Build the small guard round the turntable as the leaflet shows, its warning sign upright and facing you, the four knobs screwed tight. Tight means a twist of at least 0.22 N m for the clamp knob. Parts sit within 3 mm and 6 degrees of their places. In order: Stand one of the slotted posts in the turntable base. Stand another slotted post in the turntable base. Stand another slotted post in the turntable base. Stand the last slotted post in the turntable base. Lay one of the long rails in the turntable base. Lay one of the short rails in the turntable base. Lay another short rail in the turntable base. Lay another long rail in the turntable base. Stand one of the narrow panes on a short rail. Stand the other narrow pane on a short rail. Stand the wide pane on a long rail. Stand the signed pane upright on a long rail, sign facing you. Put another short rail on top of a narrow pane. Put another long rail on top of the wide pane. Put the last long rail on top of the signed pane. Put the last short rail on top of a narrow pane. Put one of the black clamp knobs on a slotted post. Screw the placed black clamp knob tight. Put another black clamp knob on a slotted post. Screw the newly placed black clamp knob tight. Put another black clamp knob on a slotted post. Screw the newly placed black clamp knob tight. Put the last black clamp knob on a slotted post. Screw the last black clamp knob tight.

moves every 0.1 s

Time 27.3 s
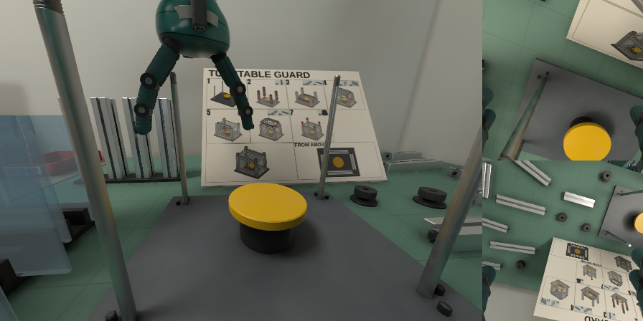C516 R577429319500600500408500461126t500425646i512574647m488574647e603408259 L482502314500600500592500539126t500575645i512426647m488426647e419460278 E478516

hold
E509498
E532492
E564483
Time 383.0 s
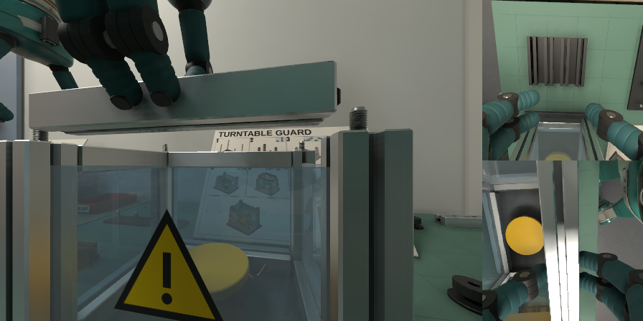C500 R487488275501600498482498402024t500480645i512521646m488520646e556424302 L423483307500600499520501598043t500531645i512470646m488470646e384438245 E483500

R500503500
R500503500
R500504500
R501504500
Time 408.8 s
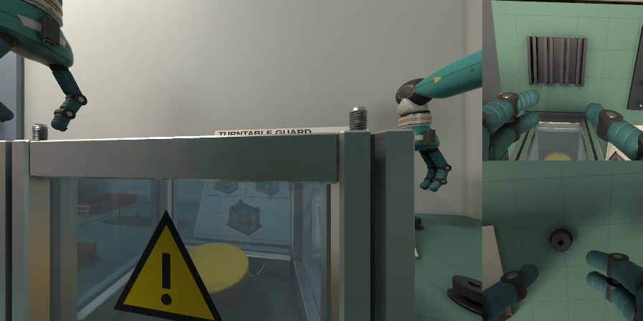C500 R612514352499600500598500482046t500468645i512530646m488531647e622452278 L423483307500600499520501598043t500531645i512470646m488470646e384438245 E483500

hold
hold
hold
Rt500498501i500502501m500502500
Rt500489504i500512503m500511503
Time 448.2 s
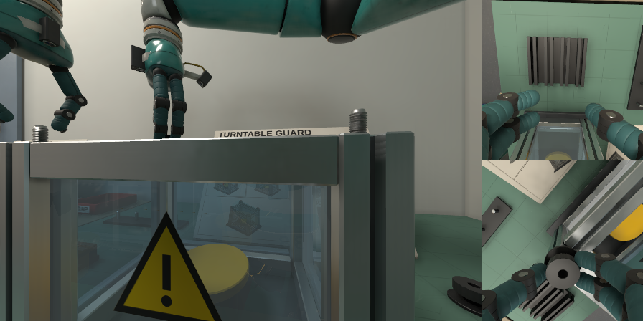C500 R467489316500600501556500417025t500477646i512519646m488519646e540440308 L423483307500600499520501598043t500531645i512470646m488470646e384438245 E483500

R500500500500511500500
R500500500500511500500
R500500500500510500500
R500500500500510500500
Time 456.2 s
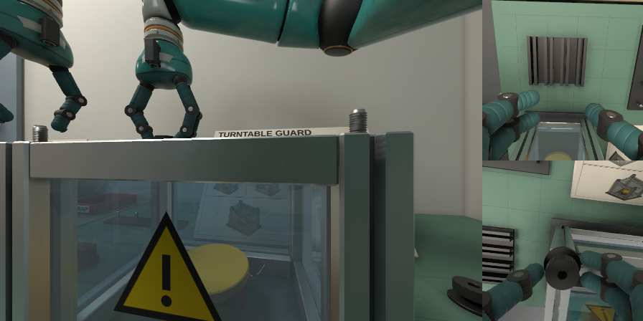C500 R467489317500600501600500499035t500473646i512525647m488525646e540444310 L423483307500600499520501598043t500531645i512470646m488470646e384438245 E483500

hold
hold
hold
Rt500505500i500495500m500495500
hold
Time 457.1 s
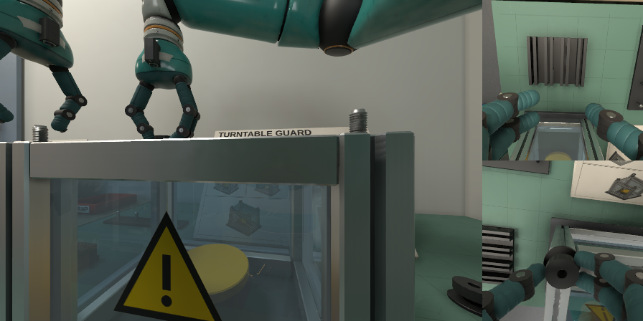C500 R467489316500600501600500499026t500475645i512519647m488518647e540444310 L423483307500600499520501598043t500531645i512470646m488470646e384438245 E483500

Rt500504499i500498499m500499499
Rt500508499i500496499m500497499
hold
Rt500505499i500497499m500498499
hold
Ri500496499m500497499
Rt500505498
hold
hold
Rt500506499
hold
hold
Rt500506498
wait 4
R500500500500504500500
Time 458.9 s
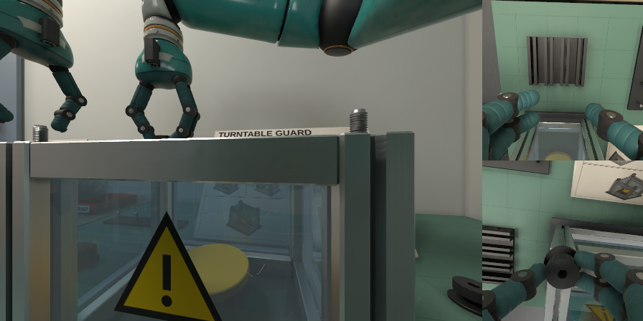C500 R467489316500600501600500498025t500477645i512519647m488519646e540444310 L423483307500600499520501598043t500531645i512470646m488470646e384438245 E483500

R500500500500510500500
R500500500500515500500
R500500500500513500500
hold
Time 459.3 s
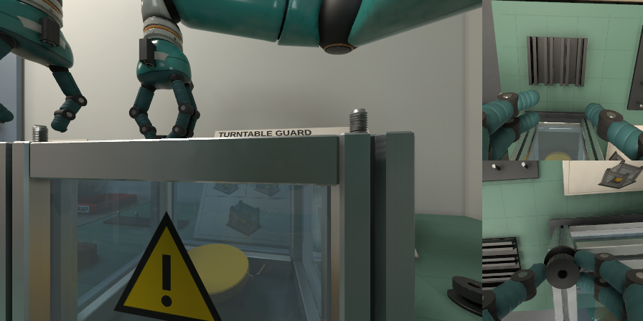C500 R467489316500600501598500480025t500477645i512519647m488519646e540443310 L423483307500600499520501598043t500531645i512470646m488470646e384438245 E483500

R501500500500502500500
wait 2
Rt500503499i500498499m500498499
Rt500501500i500501500m500501500
R500500500t500499500i500502500m500502500
Rt500497500i500503500m500503500
Rt500496500i500504500m500504500
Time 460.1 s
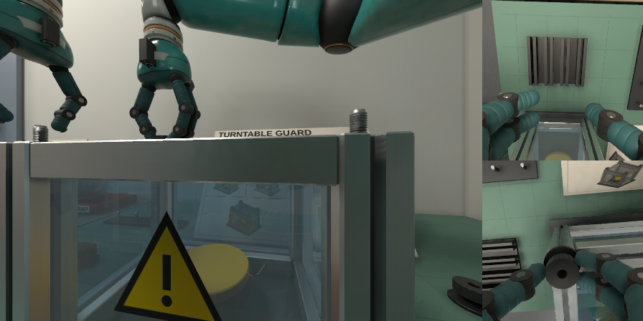C500 R467489316500600501598500480028t500475646i512521647m488520646e540443310 L423483307500600499520501598043t500531645i512470646m488470646e384438245 E483500

hold
Rt500500499i500504500m500504500
Rt500501500
hold
hold
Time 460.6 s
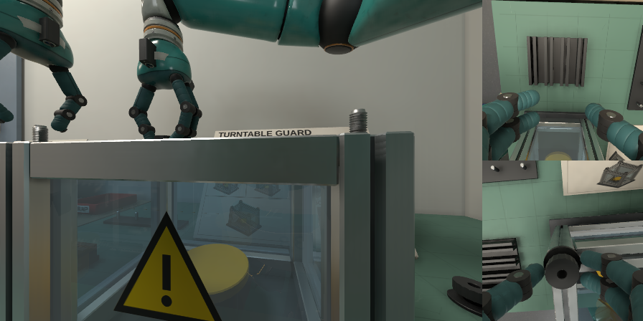C500 R467489316500600501598500480034t500474645i512525647m488525646e540443310 L423483307500600499520501598043t500531645i512470646m488470646e384438245 E483500

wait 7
Rt500498500i500501500m500502500
R499500500500498500500
R499500500500490500500
R500500500500480500500i500501500
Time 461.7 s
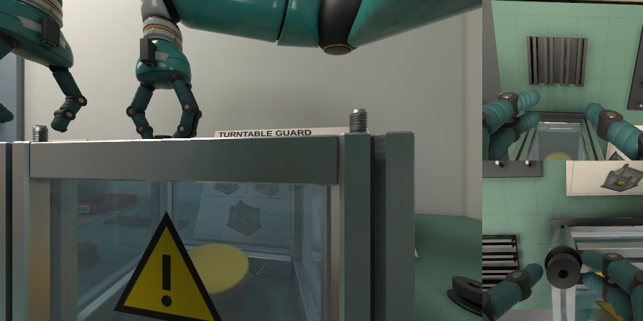C500 R467489316500600501600500490038t500472646i512526647m488527647e540444310 L423483307500600499520501598043t500531645i512470646m488470646e384438245 E483500

R500500500500468500500
R500500500500458500500
R500501500500454500500
R500500500500453500500
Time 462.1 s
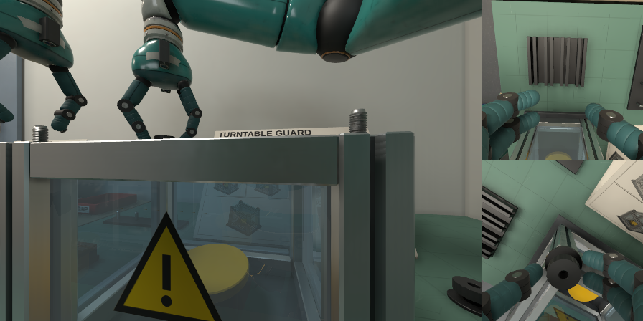C500 R467489316500600501586500550038t500472646i512527647m488527647e540446311 L423483307500600499520501598043t500531645i512470646m488470646e384438245 E483500

R500500500500454499500
R500500500500454499500e500497499
R500501500500453500500e501495499
R500500500500453500500e500500500
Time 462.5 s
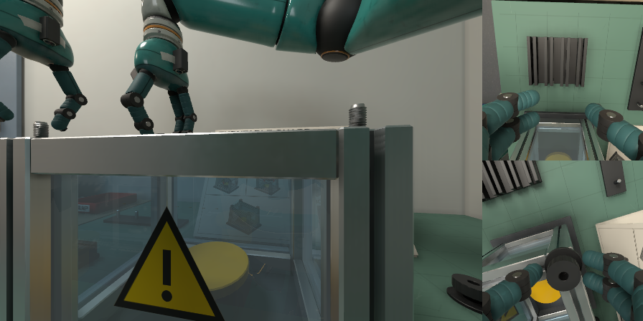C500 R467489317500600501533499594038t500472646i512527647m488527647e539446311 L423483307500600499520501598043t500531645i512470646m488470646e384438245 E483500

R500499500500453500500
R500500500500454500500
R500502501500454499500e500497499
R500500500500453499500e500493498
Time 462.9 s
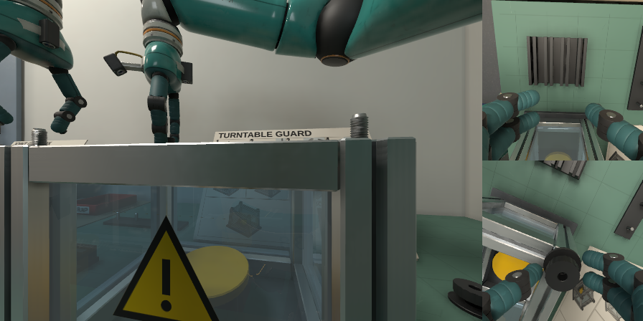C500 R469490318500600501462499593038t500472646i512527647m488527647e542448314 L426484308500600499518501598043t500531645i512470646m488470646e388438245 E483500

R500499500500453500500
R500501500499455500500
R500498500500463500500
R500500500500474499500
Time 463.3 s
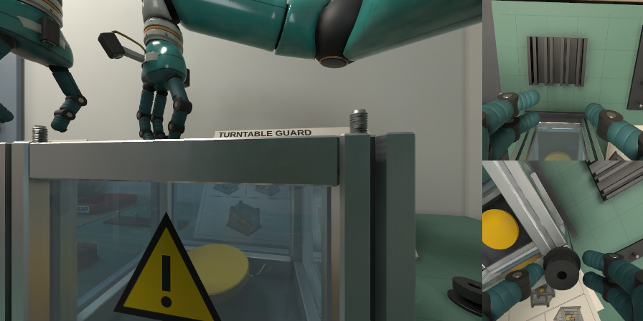C500 R466489316500600501417500557038t500472646i512527647m488527647e539448311 L423483307500600499520501598043t500531645i512470646m488470646e384438245 E483500

R500500500500486500500
hold
hold
hold
Rt500505500i500495500m500495500
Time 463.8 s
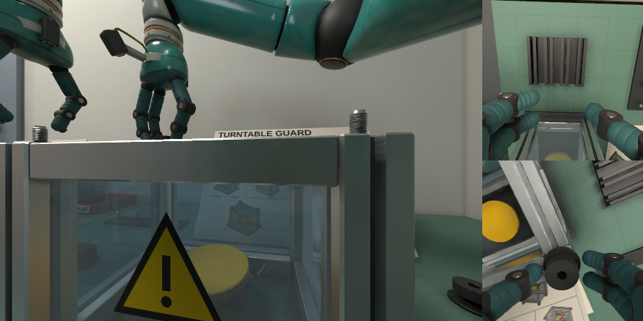C500 R466489316500600500413500550038t500472646i512527647m488527647e539449312 L423483307500600499520501598043t500531645i512470646m488470646e384438245 E483500

hold
Rt500505500i500495500m500495500
Rt500501500i500495500m500495500
Ri500495500m500495500
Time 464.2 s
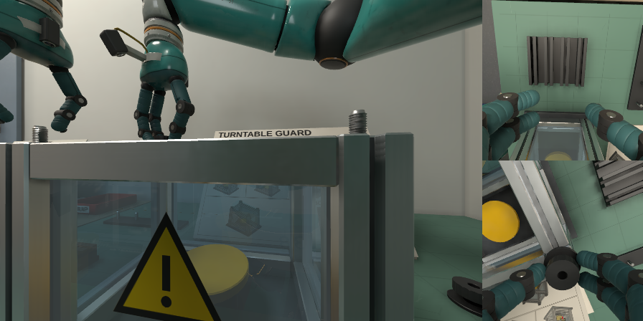C500 R466489316500600500413500550028t500476646i512521647m488521647e539449312 L423483307500600499520501598043t500531645i512470646m488470646e384438245 E483500

Ri500495500m500495500
Ri500495500m500495500
Rt500503499i500498499m500499499
Rt500508497i500496498m500496498
Rt500512496i500494497m500494497
Rt500512496i500492497m500492497
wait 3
R500500500500505500500
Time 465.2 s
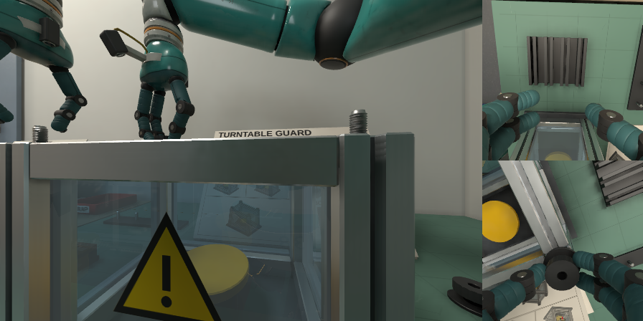C500 R466489316500600500413500550024t500477645i512518646m488518646e539449312 L423483307500600499520501598043t500531645i512470646m488470646e384438245 E483500

R500500500500515500500
R500500500500528500500
R500500500500540500500
R500500500500547500500
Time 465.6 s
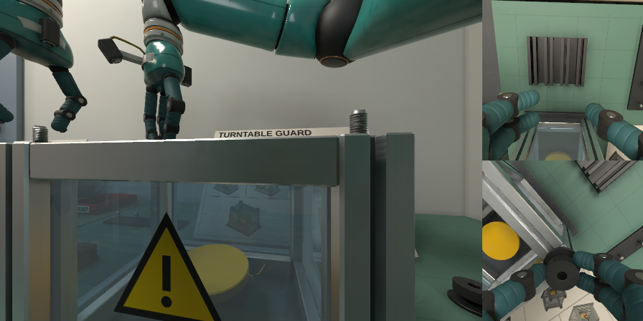C500 R466489316500600500439500580024t500477645i512518646m488518646e539448311 L423483307500600499520501598043t500531645i512470646m488470646e384438245 E483500

R500500500500549500500
R500500500500549500500e502491497
R500499500500549501500
R500499500500549501500
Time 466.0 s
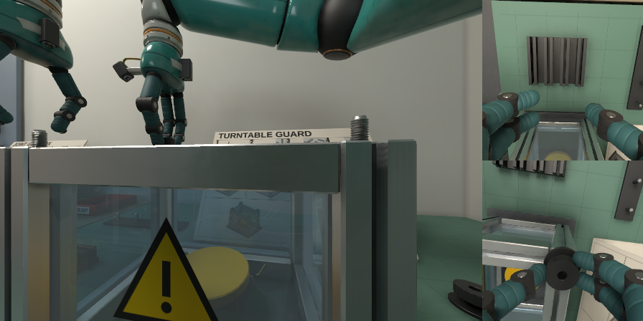C500 R469490318500600500507500600024t500477645i512518646m488519646e542445314 L426484308500600500518500598043t500531645i512470646m488470646e388438245 E483500

R500500500500549500500
R500499500500549500500
R500499499500549500500
R500500499500550501500e501490496 Le500501500
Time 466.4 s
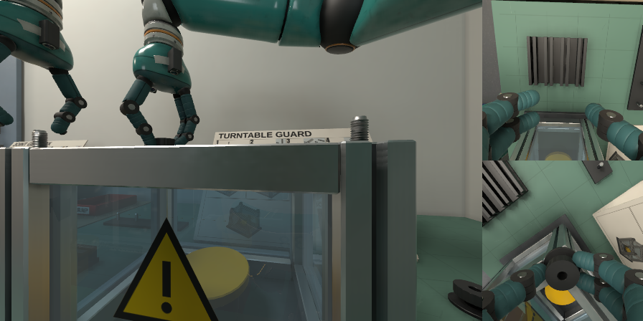C500 R469490319500600500566500576024t500477645i512518646m488519646e543443313 L426484308500600499518501598043t500531645i512470646m488470646e388438245 E483500

R500499500500550501500
R500499500500549500500
R499499500500549500500
R499499500500549500500
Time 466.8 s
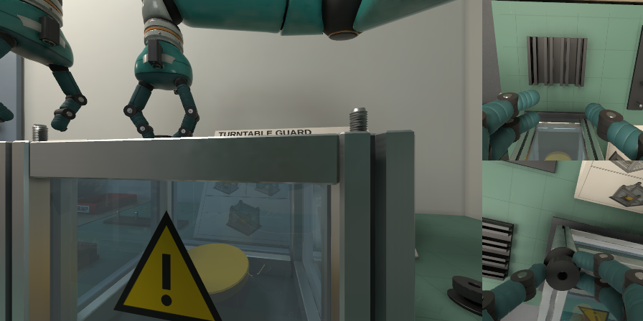C500 R467489317500600501600500500024t500477645i512518646m488519646e540438308 L423483307500600499520501598043t500531645i512470646m488470646e384437245 E483500

R499499500500549501500
R499499500501549501500e500489495
R499499500500549500500e499488494
R499499500500549500500
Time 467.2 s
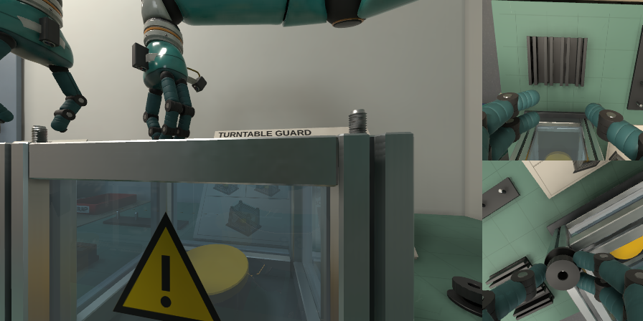C500 R467489316500600501574500432024t500478645i512518646m488519646e540435306 L423483307500600499520501598043t500531645i512470646m488470646e384437245 E483500

R499500500500550501500
R499499500500550501500
R499499500500549500500
R499499500501549500500
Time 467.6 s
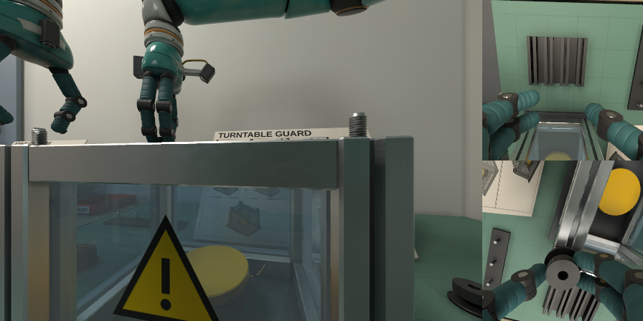C500 R469490318500600500510500401024t500478645i512518646m488519646e543432308 L426484308500600499518501598043t500531645i512470646m488470646e388438245 E483500

R499499500501549500500e498487491
R499499500500549501500
R499499500500549501500
R499499501500544500500
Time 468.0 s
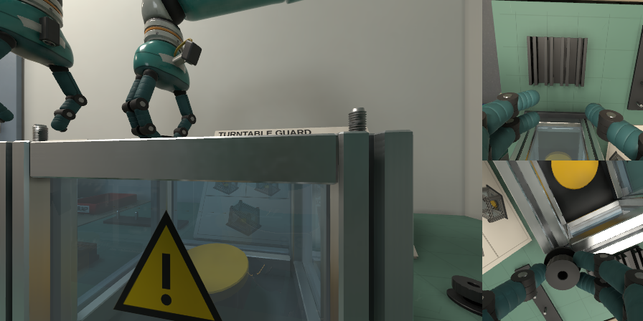C500 R467489316500600501439501421024t500478645i512518646m488519646e540426301 L423483307500600499520501598043t500531645i512470646m488470646e384437245 E483500

R499499501500534500500
R499499501500521500500
R499499501500509500500
hold
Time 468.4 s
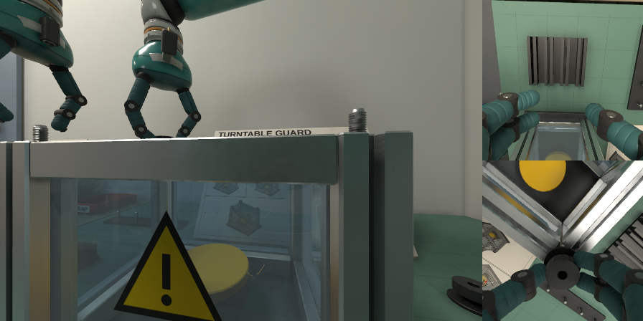C500 R467489316501600500415501447024t500477645i512518646m488519646e539424300 L423483307500600499520501598043t500531645i512470646m488470646e384437245 E483500

hold
Rt500507498i500494498m500494498
Rt500503499i500498499m500498499
Rt500499500i500501500m500501500
Rt500498500i500502500m500502500
Rt500497500i500503500m500503500
Rt500496500i500504500m500505500
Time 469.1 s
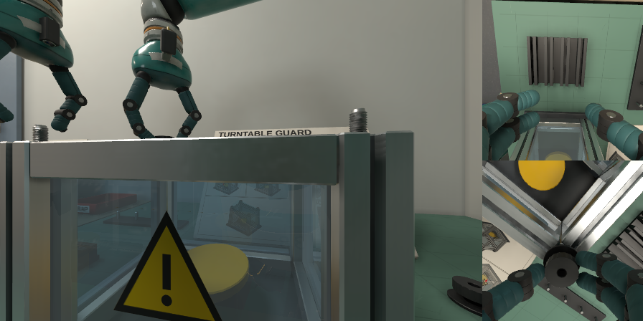C500 R466489317500600500415501447030t500474645i512521646m488521646e539424299 L423483307500600499520501598043t500531645i512470646m488470646e384437245 E483500

Ri500507500m500506500
Rt500499500
Ri500504500
Ri500501500
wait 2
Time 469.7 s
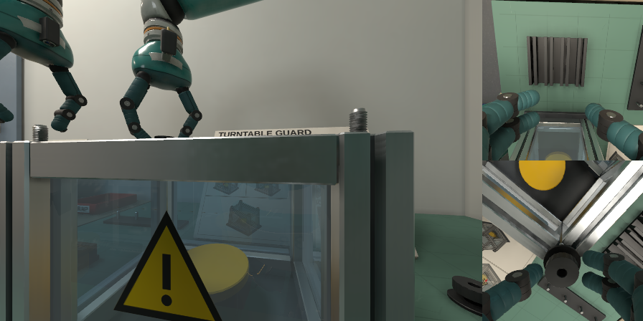C500 R466489317501600500415501447038t500472645i512527647m488526646e539424300 L423483307500600499520501598043t500531645i512470646m488470646e384437245 E483500

R501501499500498500500
R501500499500489500500
R500500500500478500500
R500500500500464500500
